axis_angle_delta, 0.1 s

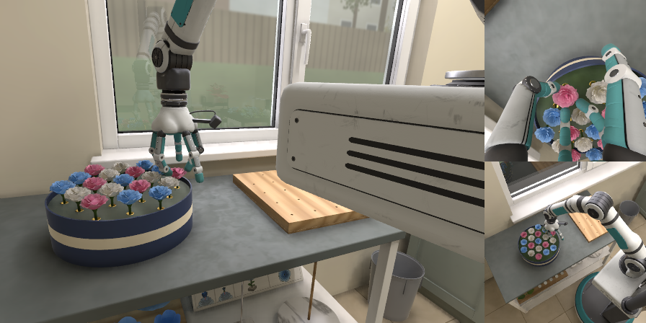R 622 91 137, 0 0 -100, 19 98 0, 39, tips 0 -27 146, 90 -29 145, 16 22 146, -16 22 146, -89 -29 145. Base. Camera 8 370 347, 76 -59 -28, -61 -79 3

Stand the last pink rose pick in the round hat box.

position: 0.0 0.0 -0.2; gripper: 2.4; thumb: 0.0 0.5 -0.2; index: 0.0 0.0 0.0; middle: -0.3 -0.3 -0.1; ring: 0.4 -0.3 -0.1; little: 0.0 0.0 0.0
